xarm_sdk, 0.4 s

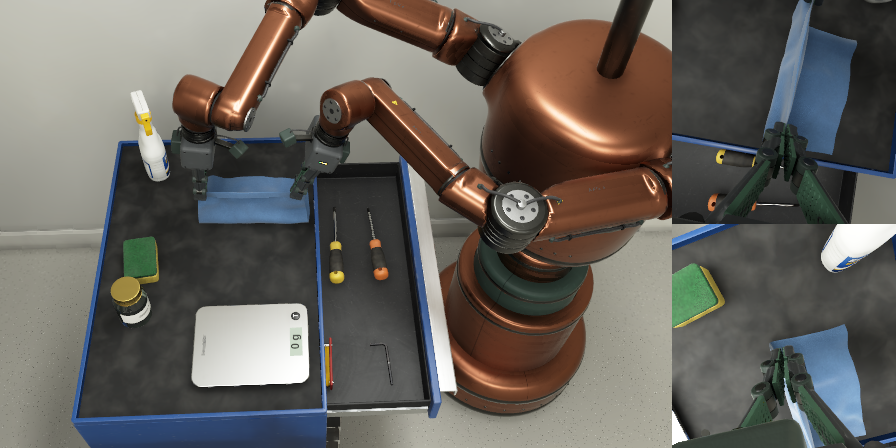R 661 -521 189, 7 -8 -99, -74 -67 0, 2. L 522 -373 191, 23 -26 -94, -75 -67 0, 2. Camera 1183 295 1369, -45 -38 -81, -67 74 2
right.set_servo_cartesian([661.5, -520.9, 188.8, 179.8, -6.3, -48.1])
right.set_gripper_position(14)
left.set_servo_cartesian([521.9, -372.6, 191.0, -180.0, -20.3, -48.3])
left.set_gripper_position(11)

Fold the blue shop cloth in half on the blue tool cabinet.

right.set_servo_cartesian([625.2, -549.8, 167.4, 180.0, -5.7, -48.1])
right.set_gripper_position(30)
left.set_servo_cartesian([484.9, -399.4, 169.6, -180.0, -20.2, -48.3])
left.set_gripper_position(0)
